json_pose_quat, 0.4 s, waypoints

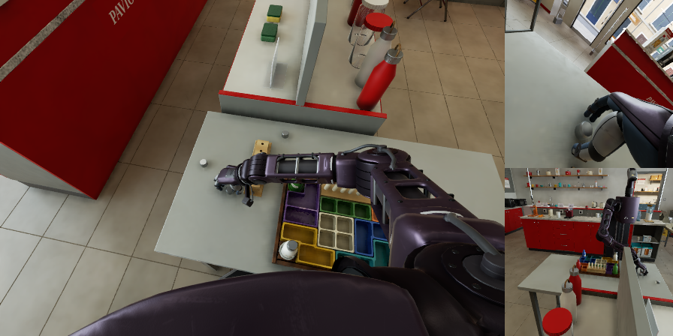R 422 16 15, 0 0 -100, 49 87 0, 44, tips 13 11 104, 20 68 105, 5 68 105, -8 34 55, -18 33 50. Base. Camera 116 -12 699, 48 -7 -88, -15 -99 0
{"arm": {"position": [0.422, 0.016, 0.015], "rotation": [0.000, 0.253, 0.967, 0.000], "gripper": 0.044, "thumb": [0.013, 0.011, 0.104], "index": [0.020, 0.068, 0.105], "middle": [0.005, 0.068, 0.105], "ring": [-0.008, 0.034, 0.055], "little": [-0.018, 0.033, 0.050]}, "base": [0.000, 0.000, 0.000]}

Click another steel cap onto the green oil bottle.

{"arm": {"position": [0.422, 0.015, 0.015], "gripper": 0.032, "thumb": [0.013, 0.017, 0.104], "index": [0.020, 0.060, 0.105], "middle": [0.005, 0.061, 0.105], "ring": [-0.009, 0.034, 0.056], "little": [-0.018, 0.033, 0.049]}}
